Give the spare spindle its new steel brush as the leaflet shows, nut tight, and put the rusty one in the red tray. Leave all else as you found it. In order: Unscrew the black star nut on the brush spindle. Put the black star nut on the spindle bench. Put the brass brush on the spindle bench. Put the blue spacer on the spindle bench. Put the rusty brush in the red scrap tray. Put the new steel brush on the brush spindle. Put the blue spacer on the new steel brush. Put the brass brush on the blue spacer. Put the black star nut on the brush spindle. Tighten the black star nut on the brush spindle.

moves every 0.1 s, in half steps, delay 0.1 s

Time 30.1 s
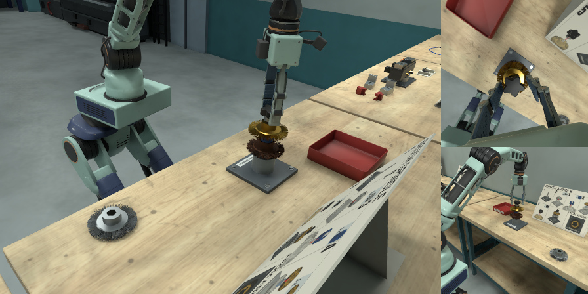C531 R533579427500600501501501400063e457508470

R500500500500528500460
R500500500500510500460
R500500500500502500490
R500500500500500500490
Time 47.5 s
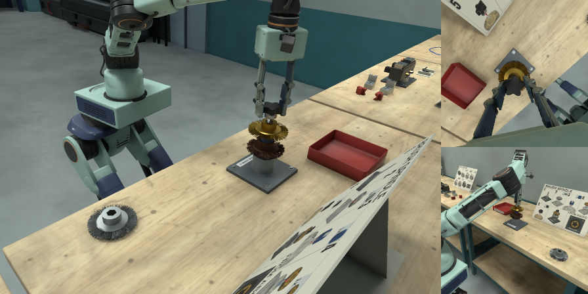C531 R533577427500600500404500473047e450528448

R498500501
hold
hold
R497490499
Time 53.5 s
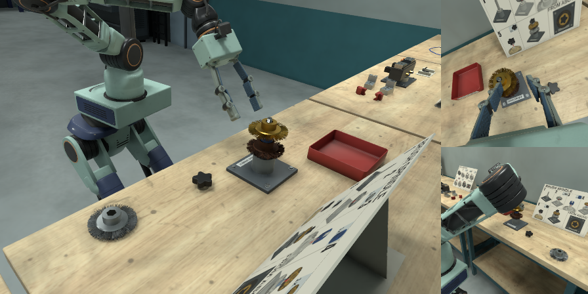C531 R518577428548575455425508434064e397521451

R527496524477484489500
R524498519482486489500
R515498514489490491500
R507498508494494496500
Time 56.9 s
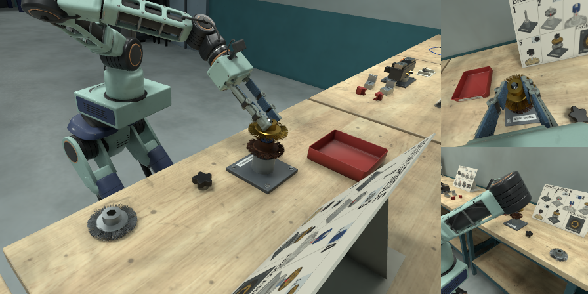C531 R532585428562559449437500423036e405525446

R499482498
R499462498e493488509
R500450500e491484511
R499442498e491480516
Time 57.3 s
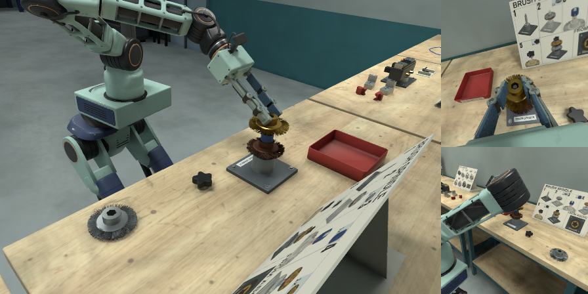C531 R532581428562559449436500423036e404524447

R498442494e491480518
R491460467497506499500e491490510
R482482434497514499500e491500503
R474508412500520500500e492510494
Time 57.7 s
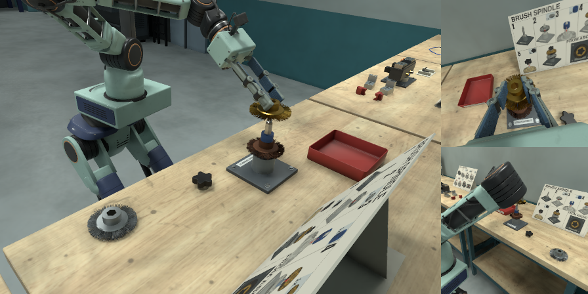C531 R531570423560559446434500425036e402520450

R472524406500522500500
R472536408499520498500
R474546412499520498500e504526480
R476560419500518500500e508536474
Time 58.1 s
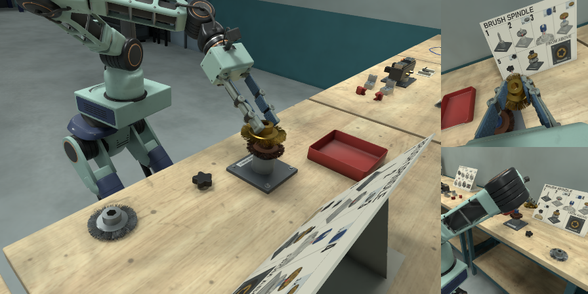C531 R524576402551559438423500436036e401523448

R482574434500514500500e512540473
R486588452500512500500e511546471
R489594468500508500500e511550471
R493592481500504500500e509554471
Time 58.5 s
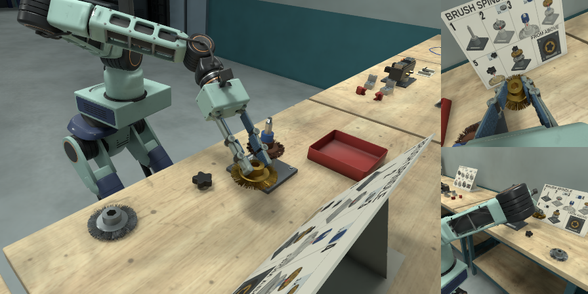C531 R520591390545559433417500444036e403532442

R495582491500502500500e509552476
R499560498
R501534502500500500500
R499514503
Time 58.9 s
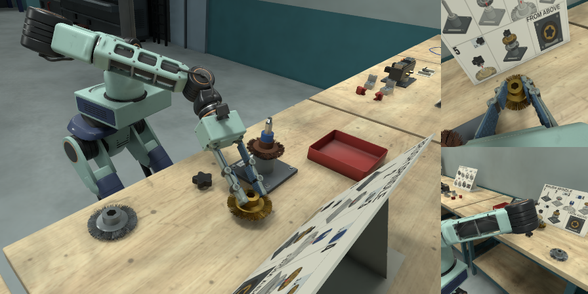C531 R520610386543559432416500446036e405543437

hold
hold
hold
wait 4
R500506500
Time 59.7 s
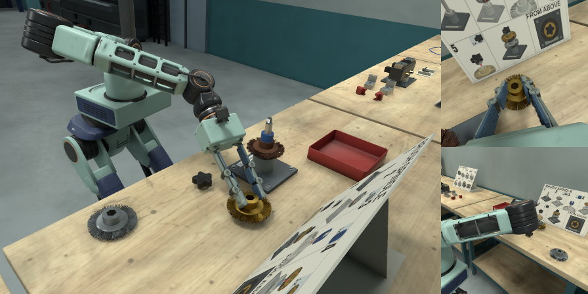C531 R519611387543559432416500446036e405543436

R500512500
R501514502
R501514502
R501512502
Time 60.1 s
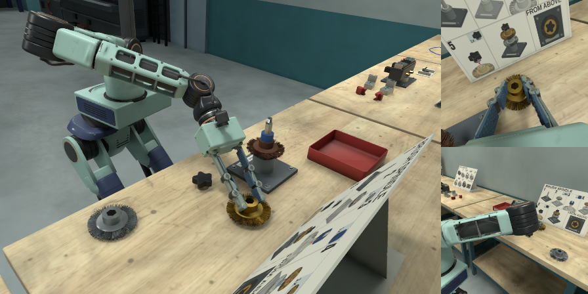C531 R519613387543559432416500446036e406545436

R498508501
hold
hold
R500504500500500500527
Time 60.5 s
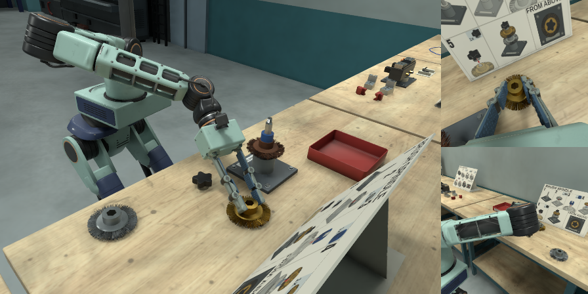C531 R519615387544559432416500446036e406546435

hold
hold
hold
hold
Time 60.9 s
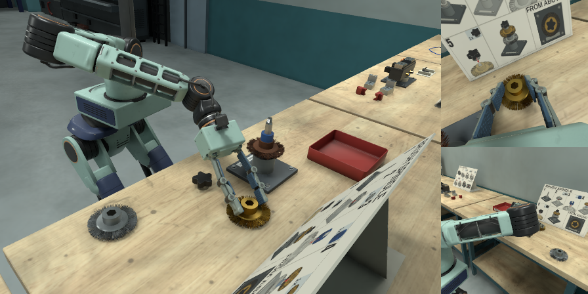C531 R519615387544559432416500446056e406546435

hold
R497494503e498500501
R494482506e493492505
R483466519500498500494e479476514
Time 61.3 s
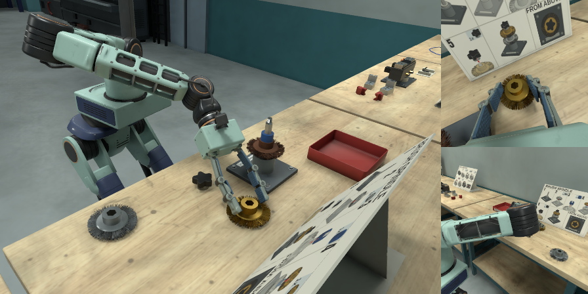C531 R519614387543559432416500446064e406546435

R467450535500496500500e460458524
R449446549503494501500e440452535
R437452562503492501500e423452546
R434460572501488502500e419456553
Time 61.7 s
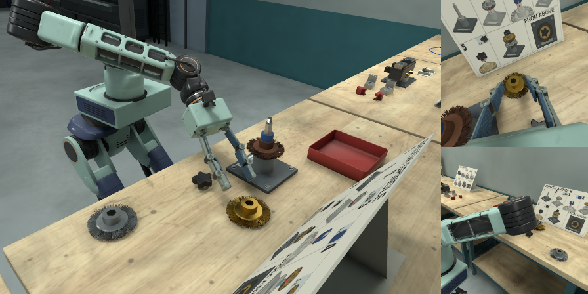C531 R511603396546560434418500443058e397538441

R440464578501486502500e421460559
R468464585503484501500e446462552
R508460590503482501500e483462536
R545462582503482501500e524462515
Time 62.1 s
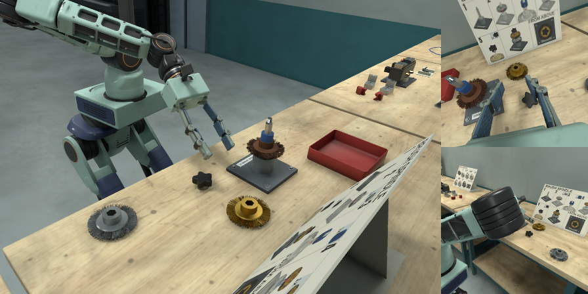C531 R501595414552560440425500434058e381529453

R571464571501484502500e552466497
R581466563501484502500e566472488
R577472552503486501500e566478488
R566478539502490499500e558484491
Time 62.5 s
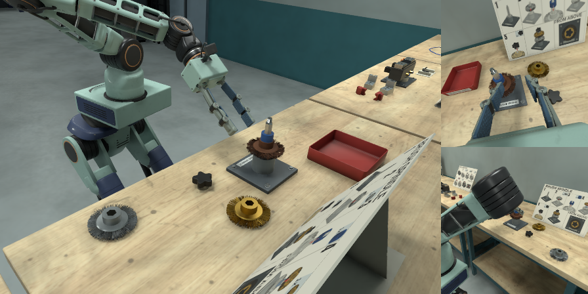C531 R517587429559561447433500426058e390522453

R544486523500494500500e538492493
R525492512500496500500e521496495
hold
hold
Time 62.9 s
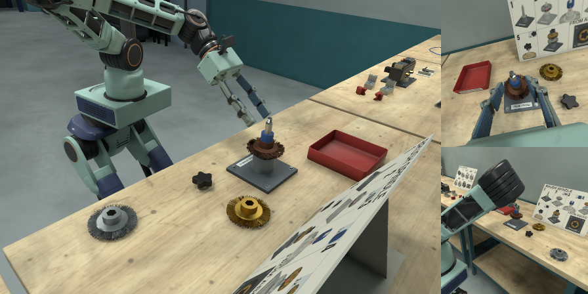C531 R525584434560562450436500423058e400519452

R500500500
hold
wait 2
R505504496
R510510492
